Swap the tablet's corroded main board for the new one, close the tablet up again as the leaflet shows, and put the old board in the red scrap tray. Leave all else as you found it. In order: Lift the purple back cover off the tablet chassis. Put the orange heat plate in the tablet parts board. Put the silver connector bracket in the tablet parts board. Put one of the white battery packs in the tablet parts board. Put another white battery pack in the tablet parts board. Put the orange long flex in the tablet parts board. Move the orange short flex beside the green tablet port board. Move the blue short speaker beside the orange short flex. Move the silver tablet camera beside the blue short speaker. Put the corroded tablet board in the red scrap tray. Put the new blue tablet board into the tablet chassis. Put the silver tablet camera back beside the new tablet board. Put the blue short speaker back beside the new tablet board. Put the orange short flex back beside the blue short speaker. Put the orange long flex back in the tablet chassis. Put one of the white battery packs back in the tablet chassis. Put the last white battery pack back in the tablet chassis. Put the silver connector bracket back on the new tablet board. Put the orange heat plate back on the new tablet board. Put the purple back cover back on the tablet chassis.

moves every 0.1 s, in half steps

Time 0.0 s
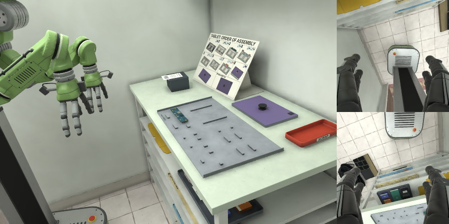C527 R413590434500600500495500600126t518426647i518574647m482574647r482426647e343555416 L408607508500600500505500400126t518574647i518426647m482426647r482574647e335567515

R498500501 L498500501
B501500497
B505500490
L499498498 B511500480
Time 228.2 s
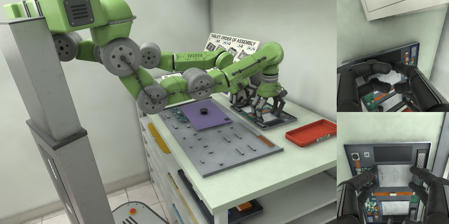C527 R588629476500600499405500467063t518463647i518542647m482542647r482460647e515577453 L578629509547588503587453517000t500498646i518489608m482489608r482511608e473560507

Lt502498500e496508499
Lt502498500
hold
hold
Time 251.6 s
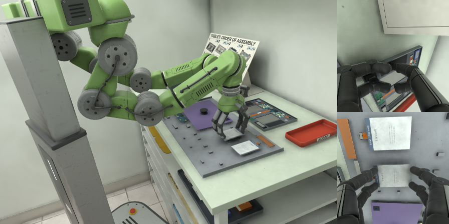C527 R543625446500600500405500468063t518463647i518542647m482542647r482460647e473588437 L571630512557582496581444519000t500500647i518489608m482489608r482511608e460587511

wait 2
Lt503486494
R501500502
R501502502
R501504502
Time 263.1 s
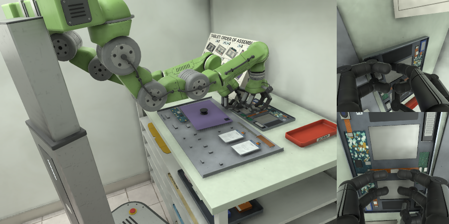C527 R581631492501600500406501466016t518484631i518516631m482516630r482484630e513580460 L568630506551586499585450518000t500499646i518489608m482489608r482511608e460586507

R496510499 Lt503506504
hold
R501502502
Lt503507504
hold
Lt503507505
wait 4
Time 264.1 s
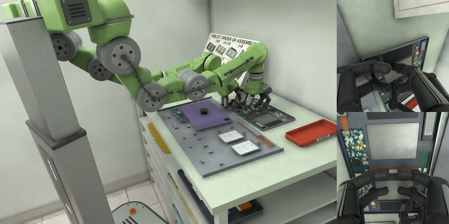C527 R580632492501600500406501465016t518484631i518516631m482516630r482484630e512581460 L568630506551586499585450518000t500499646i518489608m482489608r482511608e460586507

R504506501
R506506500 Lt504507505
hold
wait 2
R501506502 Lt504508504
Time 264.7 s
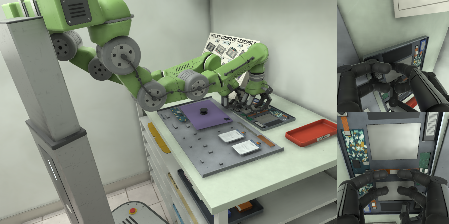C527 R581632492501600500406501465016t518484631i518516631m482516630r482484630e513581460 L568629506551586499585450518000t500499647i518489608m482489608r482511608e460586507

R498510501
R496512501
R500508500
R503506501
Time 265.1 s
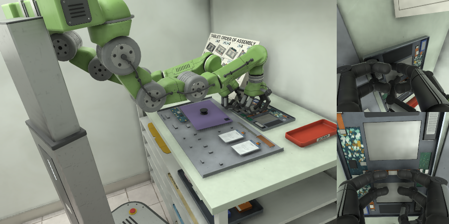C527 R580634493501600500406501465015t518484631i518516630m482516630r482484630e512582460 L568630506551586499585450518000t500500646i518489608m482489608r482511608e460586507

R502506499
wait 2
R503508501 Lt503507505
hold
R500506500
Ri500500501
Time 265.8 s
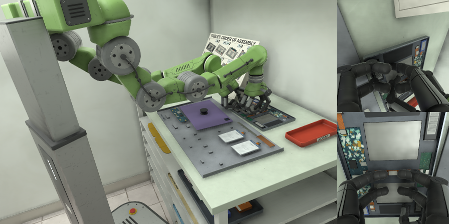C527 R580634492501600500406501465015t518484630i518516630m482516630r482484630e512582460 L567630506551586499585450518000t500500647i518489608m482489608r482511608e460586507

Lt504507505
R503506501
Rt501500501
Ri500501501
hold
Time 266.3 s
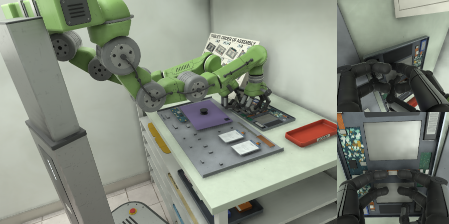C527 R580634493501600500406501465015t519485630i518516630m482516630r482484630e512582460 L567629506551586499585450518000t500500647i518489608m482489608r482511608e460586507

Rt500504500i500496500m500496500r500505500 Lt504507504
hold
R502506499t499504500i500495500m500495500
Rt499498500i500501500m500495500r500505500
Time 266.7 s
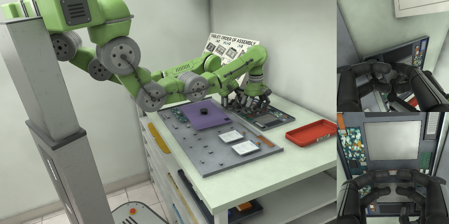C527 R580634493501600500406501465011t519487631i518514631m482512630r482488630e512582460 L567630506551586499585450518000t500500647i518489608m482489608r482511608e460586507

Rm500495500r500505500 Lt503507504
Ri500501500m500495500r500505500
R503504501m500495500r500505500
Rt500500501i500500501m500499500r500501500
Rt500503499i500495498m500496497r500504497
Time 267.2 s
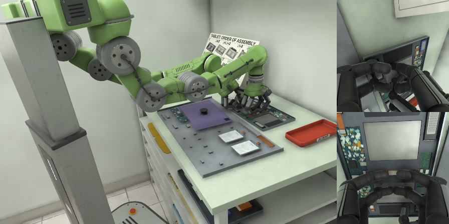C527 R580634493501600500406501465011t518486630i518514630m482507630r482493631e512582460 L568630506551586499585450518000t500500647i518489608m482489608r482511608e460586507

hold
Rt500504499i500494498m500495497r500505497 Lt503507504
Rm500496498
hold
hold
hold
Lt503506504
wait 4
Lt503506503
hold
hold
Lt503505504
Lt503504504
hold
hold
R503504501 Lt503504504
hold
hold
R501502502
hold
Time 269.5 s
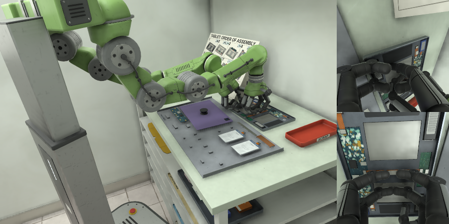C527 R580634493501600500406501465010t518487630i518514630m482506629r482494630e512582460 L568630506551586499585450518000t500499646i518489608m482489608r482511608e460586507

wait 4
Lt503506504
hold
hold
hold
R502504499t500502499i500497499m500498499r500502499
Rt500501500i500499500m500499500r500501500
Rt500499500i500501500m500501500r500499500
Rt500498500i500502500m500502500r500498500
Rt500497500i500503500m500503500r500497500
R502502499t500496500i500504500
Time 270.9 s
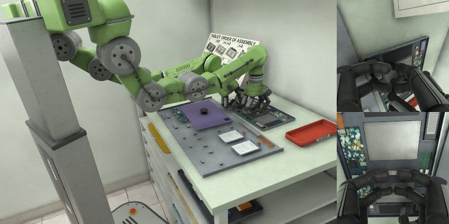C527 R580634493501600500406500465013t518485630i518515630m482509630r482492630e512582460 L568630506551586499585450518000t500499647i518489608m482489608r482511608e460586507

Rt500496501i500505501m500503500r500497500
Rt500497500 Lt504506504
Rt500499500i500502500
hold
Rt500501500
R503500501t500502500
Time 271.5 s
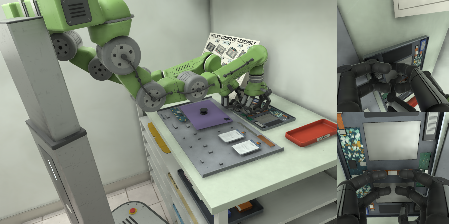C527 R580634492501600500406500465020t518483630i518519630m482511630r482489630e512582460 L568630506551586499585450518000t500500646i518489608m482489608r482511608e460586507

R503498501i500499500
Rm500503500r500497500
Ri500498500m500504500r500496500
Ri500497500
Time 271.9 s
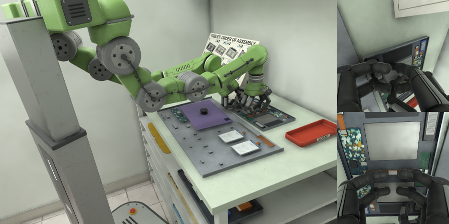C527 R580633492501600500406501465017t518484630i518518630m482514630r482487630e512581460 L568630506551586499585450518000t500500646i518489608m482489608r482511608e460586507

hold
hold
Rt500505501i500496501m500496501r500504501
Ri500496501
Rt500505500i500495500m500495500r500505500
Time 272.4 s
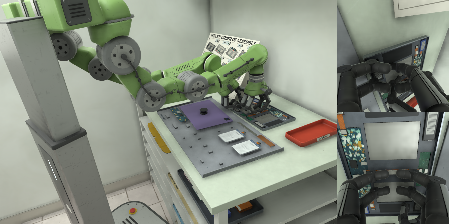C527 R580633492501600500406501465010t518487631i518514631m482513631r482488631e512581460 L568630506551586499585450518000t500500646i518489608m482489608r482511608e460586507

Rt500499500i500497500m500495500r500506500
Ri500499499m500495500r500506500
Rm500495500r500505500
Rt500502498i500496498m500498498r500502498
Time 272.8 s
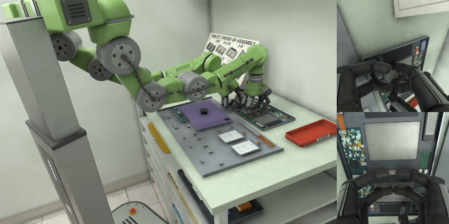C527 R580633492501600500406500465010t518486631i518513631m482507631r482494631e512581460 L568630506551586499585450518000t500500647i518489608m482489608r482511608e460586507

Rt500506497i500490495m500493495r500507495
Rt500510495i500485492m500488492r500512491
Rt500511494i500483490m500487491r500513491 Lt503506503
Rt500512493i500482489m500487491r500514491
Rm500487492
Lt503505504
Lt503504504
hold
Lt503504504
hold
hold
R502500499
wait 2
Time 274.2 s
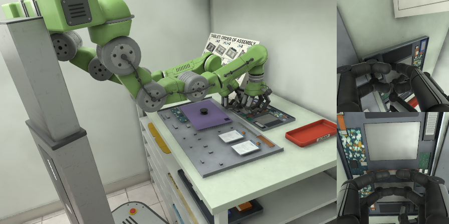C527 R580633492500600500406500465009t518487631i518513632m482506629r482495629e512581460 L568630506551586499585450518000t500499646i518489608m482489608r482511608e460586507

hold
R502498499
hold
R502496499
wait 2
R501500502
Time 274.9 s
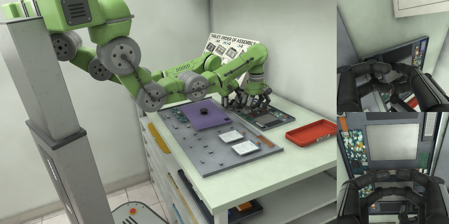C527 R580632492501600500406501465009t518488631i518513632m482506629r482495629e512581460 L568630506551586499585450518000t500500646i518489608m482489608r482511608e460586507

hold
Lt504504504
R500500500
R500498500
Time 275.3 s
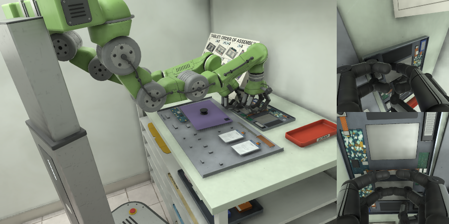C527 R580632492501600500406501465009t518488631i518513632m482506629r482495629e512581460 L568630506551586499585450518000t500499646i518489608m482489608r482511608e460586507

hold
R503500501
R503498501
Lt504505504
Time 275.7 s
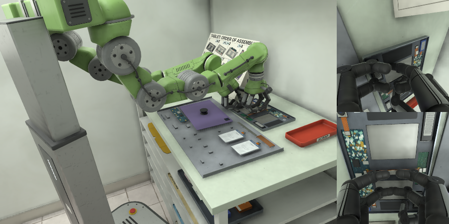C527 R580631492501600500406501465009t518488631i518513632m482506629r482495629e512580460 L568630506551586499585450518000t500499646i518489608m482489608r482511608e460586507

hold
hold
Lt503505504
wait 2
R502494499
R500484500 Lt503506504
R492474496
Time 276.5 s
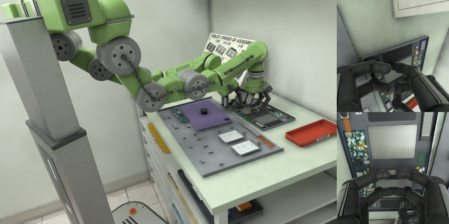C527 R580630492501600500406501465009t518488631i518513632m482506629r482495629e512580460 L568629506551586499585450518000t500499647i518489608m482489608r482511608e460586507

R479470488
R461480474501500502500
R446494462
R438502458501502504500
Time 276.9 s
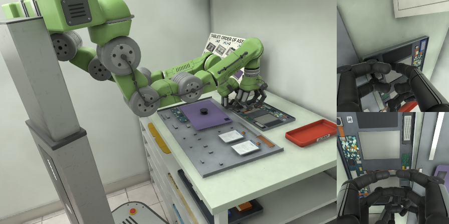C527 R573625488501600501406501465009t518488631i518513632m482506629r482495629e505581456 L568629506551586499585450518000t500499647i518489608m482489608r482511608e460586507

R438502458
R438504457 Lt503507503
R438506457501502502500
R438504457
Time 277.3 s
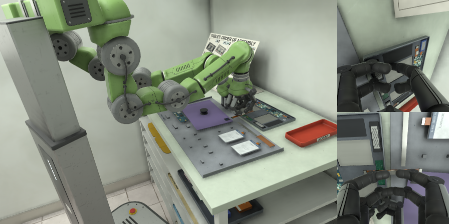C527 R559625479501600502406502466009t518488631i518513632m482506629r482495629e492585449 L568630506551586499585450518000t500500646i518489608m482489608r482511608e460586507

R438502458499502504500 Lt503505504
R436502459499502504500
R439504460 Lt503504504
R448514468e449516476
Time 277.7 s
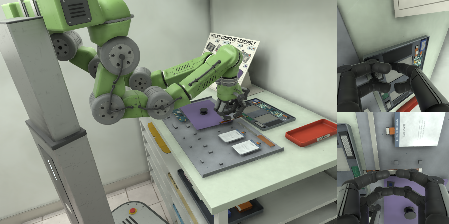C527 R546625470501600503405501467009t518488631i518513632m482506629r482495629e479586443 L568630506551586499585450518000t500500646i518489608m482489608r482511608e460586507

R461524476499500504500 Le502500499
R480528486
R496522495
R502518499 Lt503504503
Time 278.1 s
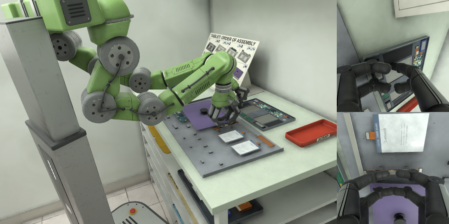C527 R541629467499600503405500467009t518488631i518513632m482506629r482495629e473590440 L568630506551586499585450518000t500500647i518489608m482489608r482511608e460586507

Lt503503503
hold
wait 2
R501504502 L496538501500500506500
Ri499481488
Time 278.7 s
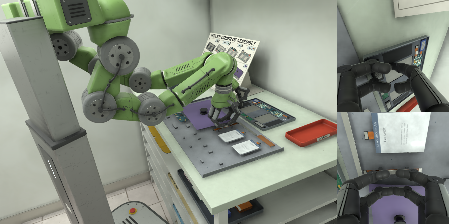C527 R540630467499600503405500468009t518488631i518513632m482506629r482495629e473590440 L568630506551586499585450518000t500500647i518489608m482489608r482511608e460586507

R503506501i499481488
Ri499481488 Lt503503503
R503506501i499482488
Ri499482488
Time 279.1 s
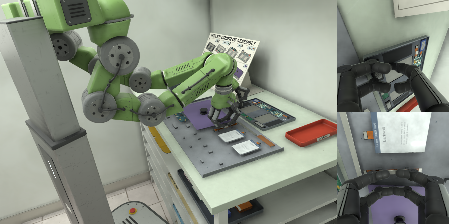C527 R540631467499600503405500468009t518487631i518513632m482506629r482495629e473591440 L568630506551586499585450518000t500500647i518489608m482489608r482511608e460585507

R503506501t501511492i499482488
Ri499482488
R503504501i499482488
R503504501i499482488
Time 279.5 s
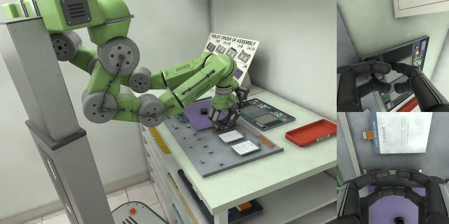C527 R540631467499600503405500467009t519487631i518513632m482506629r482495629e473591440 L568630506551586499585450518000t500500647i518489608m482489608r482511608e460585507

R503506501i499482488 Lt503502503
R503506501i499482488
Ri499482488
R503506501i499482489
R503502501
hold
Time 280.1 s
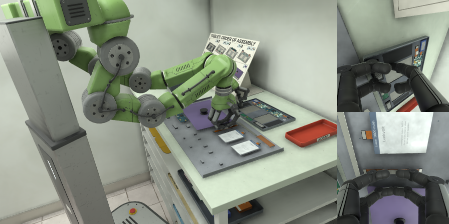C527 R540632467499600503405500467009t519487631i518513632m482506629r482495629e473591440 L568630506551586499585450518000t500500647i518489608m482489608r482511608e460585507

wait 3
Lt504503502
Rt500506496i500490495m500493496r500507496
Rt499500500i500499500m500499500r500501500
Rt500499500i500501500m500501500r500499500
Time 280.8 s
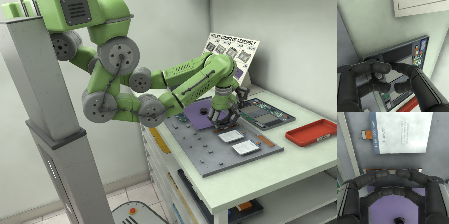C527 R540632467499600503405500468010t518487631i518513632m482506630r482494630e473591440 L568630506551586499585450518000t501500646i518489608m482489608r482511608e460585507

Rt500498500i500502500m500501500r500499500 Lt503502503
Rt500497500i500503500m500502499r500498499
Rt500495500i500505500m500508500r500491500
Rt500497499i500503499
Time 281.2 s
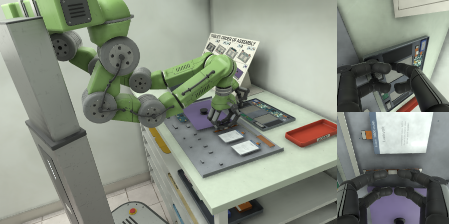C527 R540632467499600503405500467017t518483631i518517632m482511629r482489630e473591440 L568630506551586499585450518000t500500646i518489608m482489608r482511608e460585507

Rt500499499i500501499m500507501r500492501
Lt503502503
Rt500501500m500502501
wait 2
R501500502
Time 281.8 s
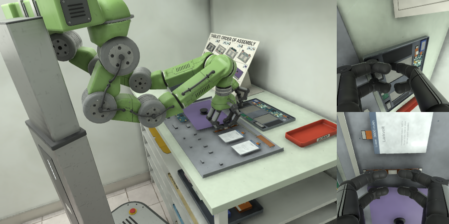C527 R540632467499600503405500467017t518483631i518517631m482516630r482484630e473591440 L568630506551586499585450518000t500500647i518489608m482489608r482511608e460585507

R501498502 Lt503502502
R503492501
R503486501
R504482501
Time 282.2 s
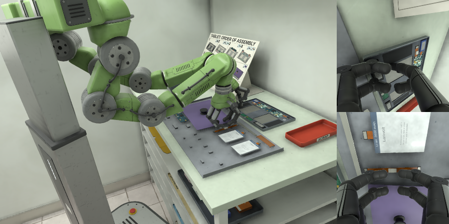C527 R540630467499600503405500468017t518483631i518517631m482516631r482484630e473590440 L568630506551586499585450518000t500500646i518489608m482489608r482511608e460585507

R506482504500500500500
R508480505
R511478507e513492506
R512482509
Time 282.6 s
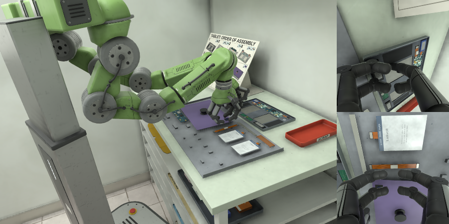C527 R541625468499600503405500468017t518483631i518517631m482516631r482484630e475588441 L568630506551586499585450518000t500500646i518489608m482489608r482511608e460586507

R512488509
R509494507
Lt503501503
hold
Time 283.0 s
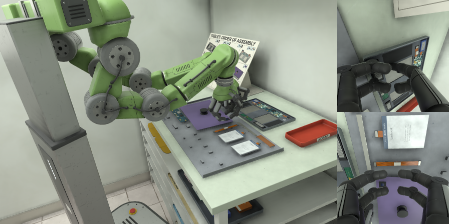C527 R543623469499600503405500468017t518483631i518517631m482516631r482484630e476586442 L568630506551586499585450518000t500500647i518489608m482489608r482511608e460586507

R503502501
hold
R507502502t500505500i500495500m500496500r500504500 L496538499
R511502507t500503499i500496498m500496499r500504499 Lt504502502
R521500516t500502500i500498500m500498500r500502500
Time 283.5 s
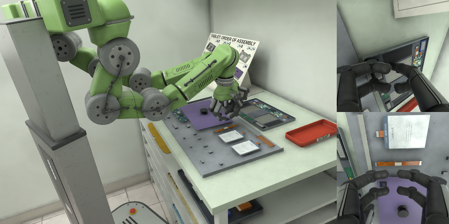C527 R543623469499600503405500468011t518487630i518514631m482514630r482486630e477586442 L568630506551586499585450518000t500499647i518489608m482489608r482511608e460586507

R535498528t500501499i500497499m500498499r500502499
R549498535t500504497i500492496m500492496r500507496
R558498543499498498500t500499500i500499500m500499500r500501500
R564498547t500503499i500495498m500494498r500506498e558486532
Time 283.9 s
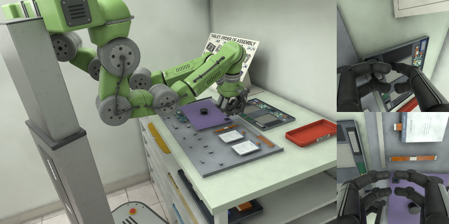C527 R552623476499600502406500467004t518489628i518509628m482509628r482490628e487585447 L568630506551586499585450518000t500500646i518489608m482489608r482511608e460586507

R567496550499498498500t500499502i500503502m500503502r500498502
R569496550i500502502r500498502e559472534
R568496548
R568498546499500496500m500502501
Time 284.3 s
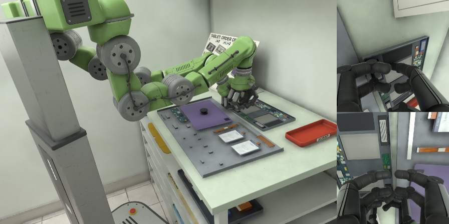C527 R566622485498600501406499466007t518488630i518511630m482511630r482489630e500579454 L568630506551586499585450518000t500499646i518489608m482489608r482511608e460585507

R565502551499498496500
R563506556
R558512560
R554518561
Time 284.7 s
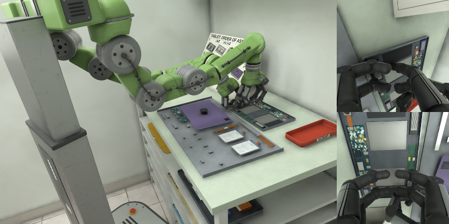C527 R578623496499600500406499465007t518488630i518511631m482512630r482488630e512575462 L568630506551586499585450518000t500499646i518489608m482489608r482511608e460585507

R552520562501498496500
R543522561
R532530559m500488497
R518534549m500480495
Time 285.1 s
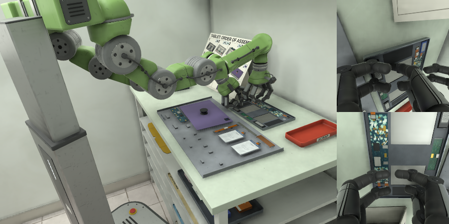C527 R588626504499600501408500461007t518488630i518511631m482531634r482488630e521570468 L568630508550586498585451521000t499500646i518489608m482489608r482516613e461584508

R505532537m500473493 L492538484t505501503r500495494
R499532528m500468492 Lr500494493
Rm500465491 L494540477t505498502r500493491
Rm500461489 L494542479t506497501
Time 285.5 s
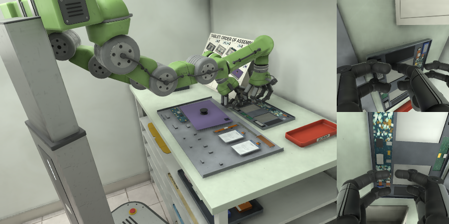C527 R588628506499600504409501458007t518488630i518511631m482534634r482488630e523569469 L568630508549587497585453524000t499503648i518489608m482489608r482516614e462582509

Rm500458487 Lt506496501r500492490
Rm500456485 Lr500492489
R500526523490516495500m500456484 Lt506496501r500492488
Rm500458483 L493544479t506495501r500491487
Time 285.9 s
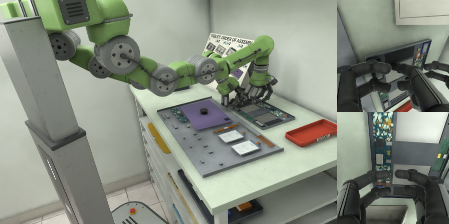C527 R588628505499600504409500457007t518488630i518511631m482526633r482488630e523570468 L568630508549587497585453524000t499502647i518489608m482489608r482516613e462582509

Lt507495501r500491487
R497512522 L493546479r500494491
R496498508m500490494 L492546484t506494500r500498497
R500486483m500505504 L490544491r500501501
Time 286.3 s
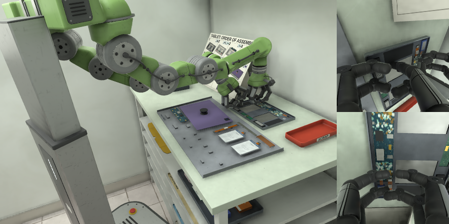C527 R588630509500600501408500462007t518488630i518511631m482490617r482486632e522570470 L568629507552585498584450520000t503501648i518489608m482489608r482507600e460585508

R502486471m500517510 L490542491r500503505
R506488470m500521511 Lt504494499
R508488469m500523512 L493542498t501493497
R506488468m500523512 L494540502t499493496r500503504
